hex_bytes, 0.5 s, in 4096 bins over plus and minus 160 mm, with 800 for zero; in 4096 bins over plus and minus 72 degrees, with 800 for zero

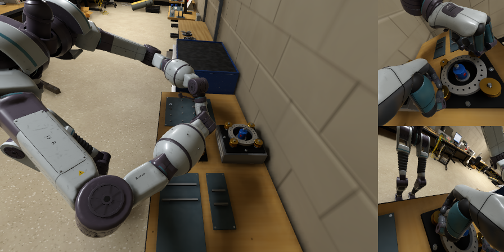R -2 702 615, -1 100 -2, -71 1 70, 0, tips 24 44 133, 27 71 135, 9 54 87. L 118 702 740, 0 100 1, -42 -1 91, 0, tips 23 -42 133, 28 -70 135, 8 -55 87. Base. Camera 1554, 6 66 75, 100 -8 0

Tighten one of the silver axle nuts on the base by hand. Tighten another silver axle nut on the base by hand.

7F47CB80E804808CC2FFF80B82C7EA80B7DA7E680180E7C381E7DD7F980A7FCCBFFFF8127CC7F68028297E78037FE7C8800800800
